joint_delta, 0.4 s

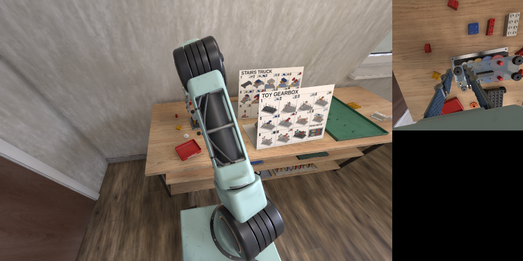R joints -20 43 -24 73 17 67 164, 622 59 102, 0 0 -100, 20 -98 0, 33. Torso joints 229. Base. Head -8 48. Camera -2 124 604, 66 -9 -74, -14 -99 0

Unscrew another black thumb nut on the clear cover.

R500500500500500500500477 E501499
